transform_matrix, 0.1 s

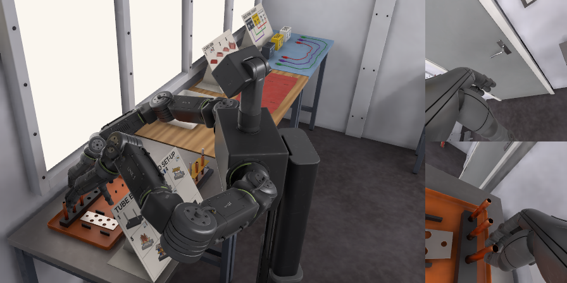R 622 -337 956, 0 0 -100, 88 47 0, 7, tips 12 28 105, 21 46 106, 6 48 105, -8 34 50, -17 33 46. L 494 165 1297, 0 0 -100, -100 0 0, 81, tips 13 10 103, 18 -89 104, 3 -90 105, -11 -90 102, -24 -88 86. Base. Camera 322 1102 2071, -13 -84 -53, -99 12 4
right matrix: -0.466 0.885 0.000 0.622 0.885 0.466 0.001 -0.337 0.001 0.001 -1.000 0.956; gripper: 0.007; thumb: 0.012 0.028 0.105; index: 0.021 0.046 0.106; middle: 0.006 0.048 0.105; ring: -0.008 0.034 0.050; little: -0.017 0.033 0.046
left matrix: 0.000 -1.000 -0.002 0.494 -1.000 0.000 0.000 0.165 0.000 0.002 -1.000 1.297; gripper: 0.081; thumb: 0.013 0.010 0.103; index: 0.018 -0.089 0.104; middle: 0.003 -0.090 0.105; ring: -0.011 -0.090 0.102; little: -0.024 -0.088 0.086
base: 0.000 0.000 0.000

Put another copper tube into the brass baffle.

right matrix: -0.465 0.885 0.000 0.621 0.885 0.465 0.002 -0.337 0.002 0.000 -1.000 0.973; gripper: 0.000; thumb: 0.014 0.037 0.102; index: 0.019 0.041 0.105; middle: 0.005 0.045 0.104; little: -0.017 0.033 0.045
left matrix: 0.000 -1.000 -0.003 0.494 -1.000 0.000 0.000 0.166 0.000 0.003 -1.000 1.297
